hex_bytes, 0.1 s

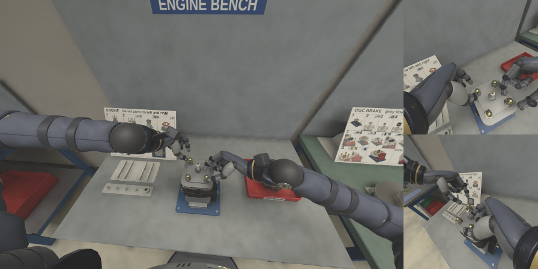R 21 412 223, -79 57 -22, -27 0 96, 14, tips 15 26 125, 15 67 125, 6 43 75, -10 40 66, -21 39 59. L -55 397 293, 40 91 -8, -19 0 -98, 13, tips 15 -27 125, 15 -67 126, 7 -43 74, -10 -40 66, -22 -39 60. Base. Head 5 46. Camera 709, 0 72 70, 100 0 0

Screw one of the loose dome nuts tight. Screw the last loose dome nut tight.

7F4808803800800800DB18008008008008008008008008008008008008008008007FC7E87FF800800800DD58008008008008008008008008008008008008008008007EF800800800800
